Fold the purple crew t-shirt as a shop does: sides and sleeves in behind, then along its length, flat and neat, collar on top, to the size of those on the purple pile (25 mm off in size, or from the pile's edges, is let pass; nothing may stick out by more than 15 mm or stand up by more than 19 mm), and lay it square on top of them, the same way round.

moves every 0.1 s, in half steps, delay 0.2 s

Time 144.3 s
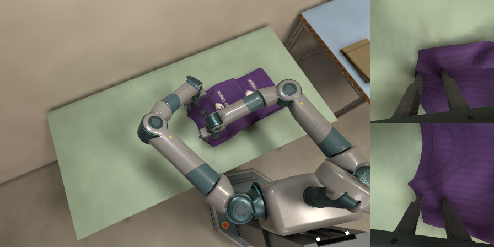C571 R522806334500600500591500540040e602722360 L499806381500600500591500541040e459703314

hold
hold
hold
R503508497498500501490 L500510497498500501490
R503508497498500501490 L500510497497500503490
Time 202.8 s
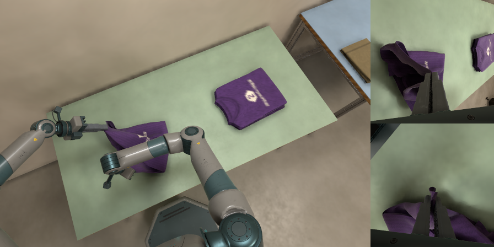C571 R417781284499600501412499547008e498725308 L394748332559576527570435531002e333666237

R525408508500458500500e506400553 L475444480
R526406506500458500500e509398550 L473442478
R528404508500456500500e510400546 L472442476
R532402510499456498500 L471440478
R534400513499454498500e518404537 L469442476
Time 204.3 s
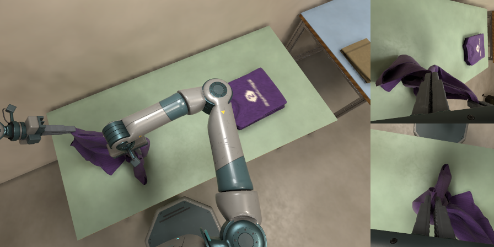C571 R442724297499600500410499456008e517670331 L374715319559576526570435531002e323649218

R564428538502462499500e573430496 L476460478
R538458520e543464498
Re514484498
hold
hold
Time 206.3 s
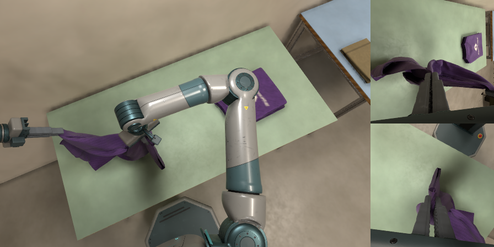C571 R454709305500600500426500433008e534655331 L368706314559576526570436531002e321647212

hold
hold
hold
hold
hold
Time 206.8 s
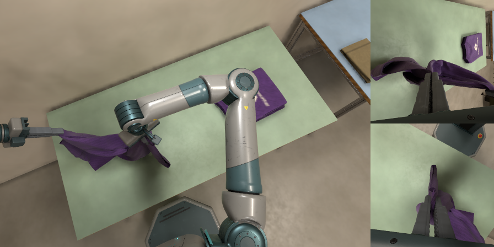C571 R454709305500600500426500433008e534655331 L368706314559576526570436531002e321647212

hold
hold
hold
hold
hold
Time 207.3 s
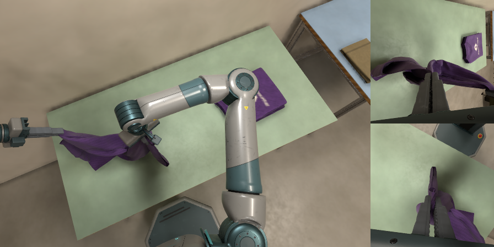C571 R454709305500600500426500433008e534655331 L368706314559576526570436531002e321647212

hold
hold
hold
hold
hold
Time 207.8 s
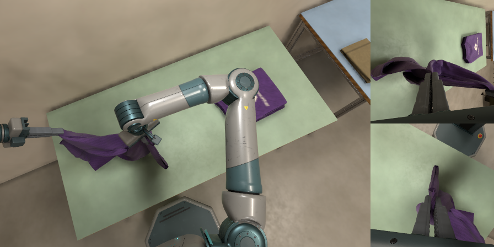C571 R454709305500600500426500433008e534655331 L368706314559576526570436531002e321647212

hold
hold
hold
hold
hold
R507492502500498500500 L502494496
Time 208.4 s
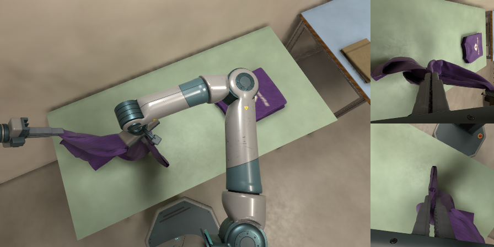C571 R454709305500600500426500433008e534655331 L368706314559576526570436531002e321647212

R526472515500486500500 L492484491
R549446529500470500500e554470493 L483472483
R563428541501458502500e572448486 L479464478
R570422545501452502500e578448484 L478460477
R567424548501452502500e574454482 L479462476
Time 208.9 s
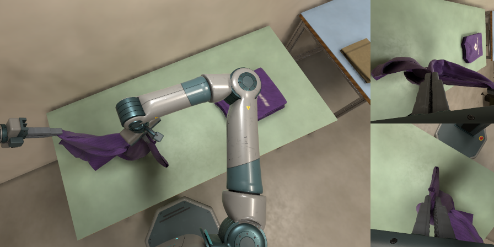C571 R456706307500600500430500429008e537653331 L367705313559576526570436531002e321646211

R564426551501454502500e571454479 L479466478
R558430556503454503500e566460478 L479470478500500500500
R555432558505456503500e560464478 L480470480
R551436559505456503500e554464477 L482470479502500499500
R549438561507458505500e553466476 L485470479
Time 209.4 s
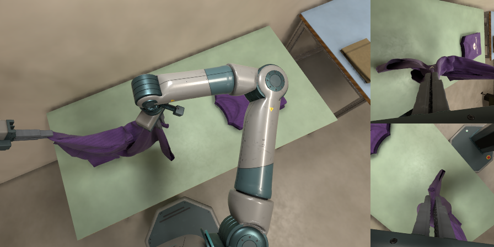C571 R468693315499600500452500412008e552643327 L363699310559576526570436531002e320644206

R545440562510458505500 L486472480
R543444563510460505500 L487476482
R542448564510460505500e537490484 L489478483502500499500
R539450564510462505500e537480482 L490480485
R536454564511464507500e534480481 L490482485500500497500
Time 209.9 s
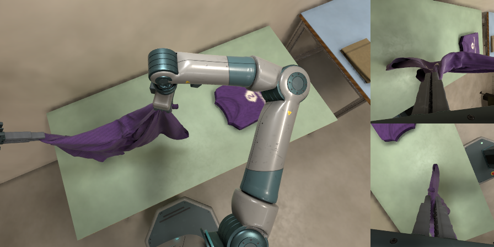C571 R477680329495600504482503402008e562638322 L359694306559576527569435531002e319643202

R535456562511466507500 L491482484
R532458562512468505500 L493484485
R531462561512470505500 L494486487502500499500
R528464560512470505500 L495488488
R525468555511472504500 L495490488502500499500
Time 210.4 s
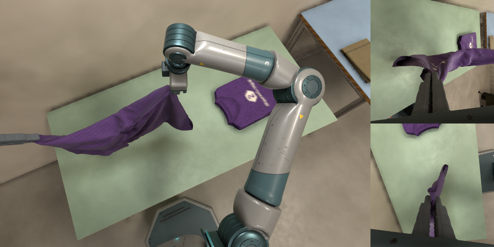C571 R483673340490599507504508400008e569635319 L357691304560575527568434531002e318643199

R520476538508480503500
hold
hold
hold
L500498497
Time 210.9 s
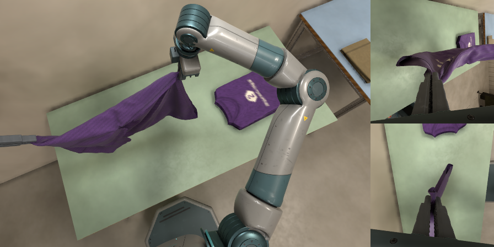C571 R488667351485598512521515403008e572636318 L356689302561574528568433530002e318643198

hold
hold
hold
L500498497
R502498496
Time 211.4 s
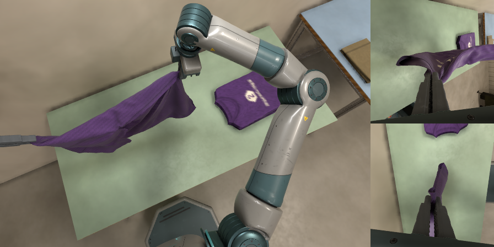C571 R488666351485598512522515404008e572636318 L355689302561574528568433530002e318643198

hold
hold
hold
hold
hold
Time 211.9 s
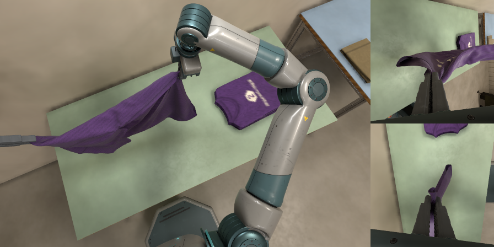C571 R488666351485598512522515404008e572636318 L355689302561574528568433530002e318643198

hold
hold
hold
hold
hold
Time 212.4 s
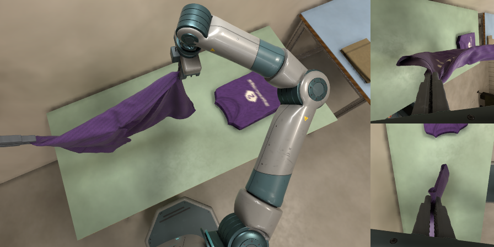C571 R488666351485598512522515404008e572636318 L355689302561574528568433530002e318643198

hold
hold
hold
hold
hold
hold
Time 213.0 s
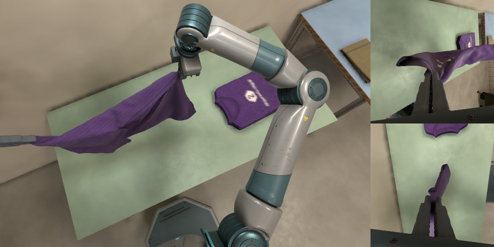C571 R488666351485598512522515404008e572636318 L355689302561574528568433530002e318643198

hold
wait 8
R498500504 L497498503
R498502513501498502500 L495500510501498502500
R494508526504498502500 L488500520504496505500
R491514539505496503500 L483500530507494505500
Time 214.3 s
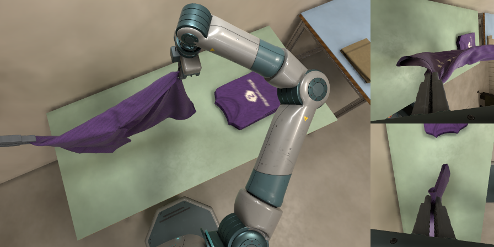C571 R488667352485598512522516404008e572636318 L355689302561574528568433530002e318643198

R490520553508496503500 L474500540509490508500
R486526564510496505500 L469500550509488508500e509492526
R484530577511496507500 L463502558512486511500
R480534588514494507500 L459500566513486512500
R478538598514494507500e470522517 L456502572514486514500
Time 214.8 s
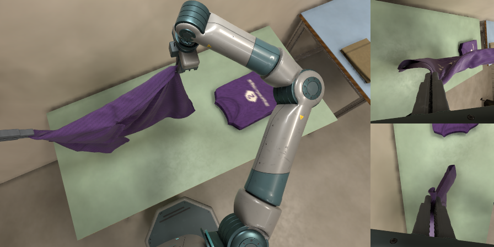C571 R486670361483597516524520405008e570638320 L351690309557575534569434531002e319643200

R476540604516494507500 L451502578516484513500
R476540607516494507500 L451502581517484514500
R476540610516494507500 L448502584517482514500
R477540612518494506500 L448500584517482514500
R476542610518494506500 L448500581517482514500
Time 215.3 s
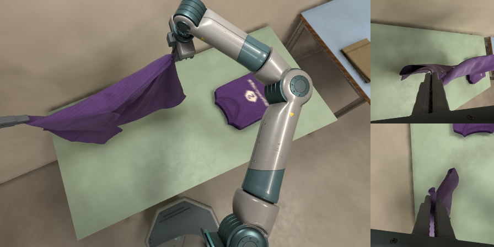C571 R481678380478595523526529408008e565642323 L341690324547576546571437531002e321642207

R476540607518494506500 L448500578517484514500
R476538602516494507500 L453500574516484515500e519504550
R480534593516496507500 L455500567514486514500e520502548
R482530584515496505500 L461500562513486512500
R486526573514498504500 L465498551512488511500
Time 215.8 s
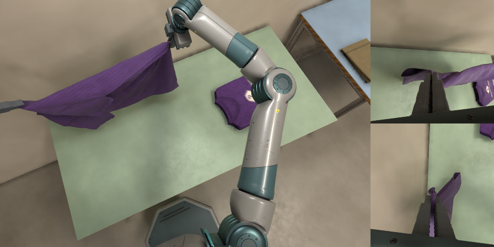C571 R476686401473591531529538412008e557648326 L331691340535574558573440533002e323643215

R488520560511498504500 L471498543511490509500
R489514546508498503500 L478496532509492508500
R493510532507498502500 L485496523
L492496512
R499500508
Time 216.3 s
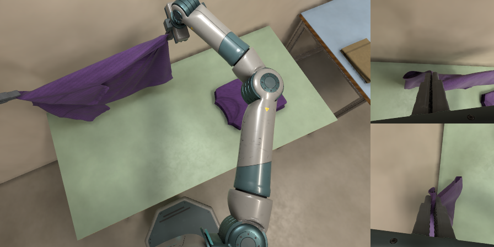C571 R473691414470588536530545416008e551652328 L325692350526571565574442534002e326644221

hold
hold
hold
hold
hold
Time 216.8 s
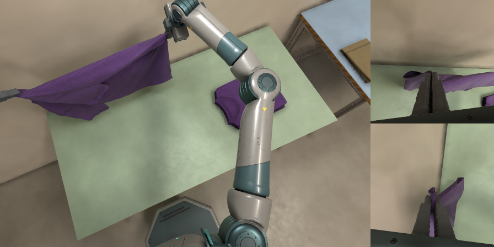C571 R472692416470588538530546417008e549652329 L324691351525571566575442534002e326644222

hold
hold
hold
hold
hold
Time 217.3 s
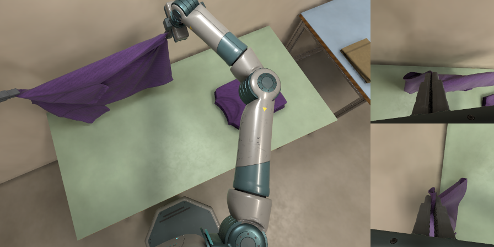C571 R472692417470588538530546417008e549652329 L324691351525571566575442534002e326644222

hold
hold
hold
hold
hold
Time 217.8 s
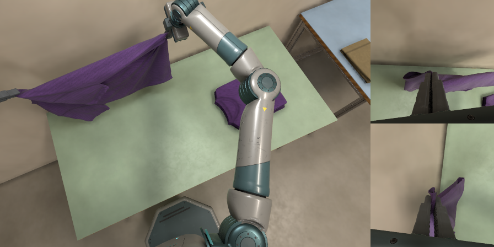C571 R472692417470588538530546417008e549652329 L324691351525571566575442534002e326644222

hold
hold
hold
hold
hold
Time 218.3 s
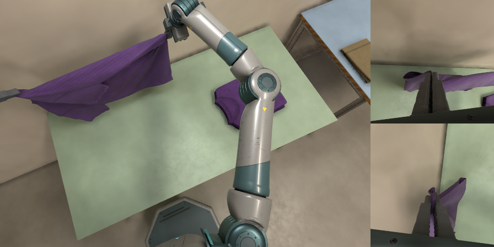C571 R472692417470588538530546417008e549652329 L324691351525571566575442534002e326644222

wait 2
R503500495 L502498496
R507508484 L507508486
R514520473497500500500 L512520474499502498500
R519532460496500498500 L519532460
R522540452 L521538451497504497500
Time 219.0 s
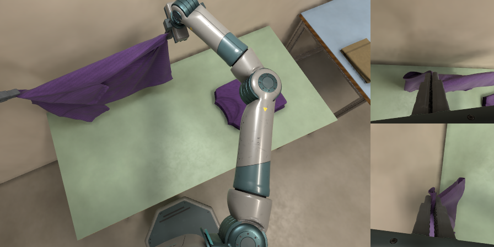C571 R473693416470588538530546416008e549653329 L324692350525571566574442534002e326644222

R524546445495498497500 L523544446495504497500
R524552442495498497500 L524548442495504497500
R528556440492498497500 L528554440493506495500
R529560436492498497500e545522488 L529558436493506495500
R531564432492498497500 L529562433493506495500
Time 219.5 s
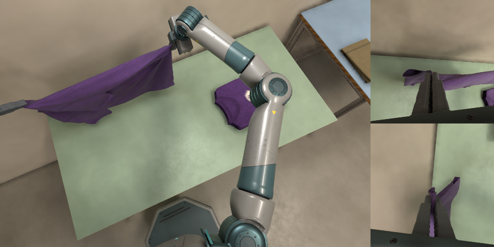C571 R476701407471589535531543415008e558656327 L328700342528572564574442533002e322646214

R533564427492498497500 L531564429493506495500
R534568423492498497500 L533568425495506494500
R536574422490498495500 L535572420495506494500
R536576419490498495500 L536576419493508495500
R536580416490498495500 L538576418492508494500
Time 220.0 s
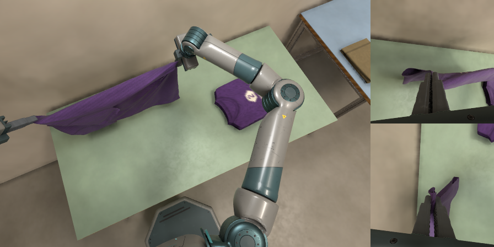C571 R482714394473591530533538414008e569661324 L334713329533573560573441533002e318651205

R538582415490498495500 L538580415492508494500e489528462
R540584414489498493500e544526478 L538582415492508494500
R541586412489500493500 L538582412492508494500
R543586411489500493500 L540584411492508494500
R541588410489498493500 L538586409492508494500
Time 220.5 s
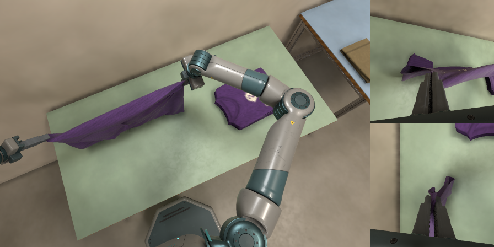C571 R489730378476594525535532412008e579667320 L341729314538575555573439532002e315656194

R540590408488498495500 L541588410492508494500
R541592410488498495500 L538588409491508492500
R541592410488498495500 L541590410491508492500
R541592410489498493500 L538590409492508494500
R540590411489498493500 L540590411492508494500e498532470
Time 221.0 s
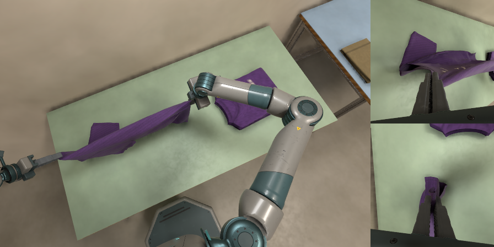C571 R496746363480596519537525410008e587673315 L348744298543575549572438532002e313663185

R540590411490498495500 L538588412492508494500e499532472
R540590414490498495500 L538586415492508494500e500532479
R539588417490500495500 L536586416492508494500e501534483
R538588418490500495500 L535584418492508494500
R536584419490500495500 L535582420492508494500
